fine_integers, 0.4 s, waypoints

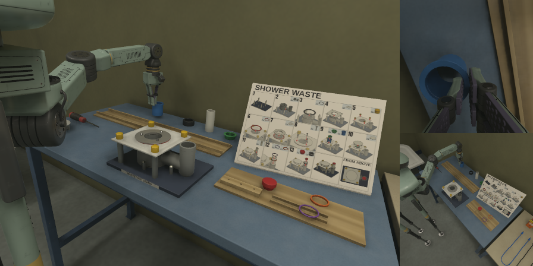R 860 197 938, 0 0 -100, -97 25 0, 7. Base. Camera -26 -596 1252, 81 46 -37, 52 -85 7
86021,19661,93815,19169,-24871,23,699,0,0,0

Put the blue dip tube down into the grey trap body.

86055,19688,96322,19167,-24882,21,1,-3,-4,0
